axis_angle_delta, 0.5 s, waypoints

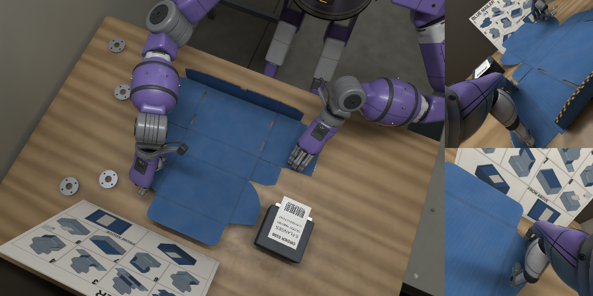R 675 -260 824, -17 3 -99, 97 -17 -17, 27, tips 16 18 107, 16 76 108, 6 44 74, -10 40 66. L 436 98 816, 2 2 -100, -96 27 -1, 96, tips 15 12 123, 21 -106 124, 4 -106 125, -12 -107 122. Base. Camera 798 1 1792, -27 -12 -96, -38 93 -1

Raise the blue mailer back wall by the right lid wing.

right position: -1.5 -0.2 4.4; rotation: -0.10 0.87 0.48 0.6; gripper: 2.7; thumb: 0.1 0.0 0.0; index: 0.0 0.0 0.0; middle: 0.0 0.0 0.0; ring: 0.0 0.0 0.1
left position: -0.2 0.2 -0.7; rotation: 0.23 0.97 0.01 2.0; gripper: 9.5; thumb: 0.0 0.0 0.0; index: 0.0 0.0 0.0; middle: -0.1 0.2 0.2; ring: 0.0 0.0 0.0
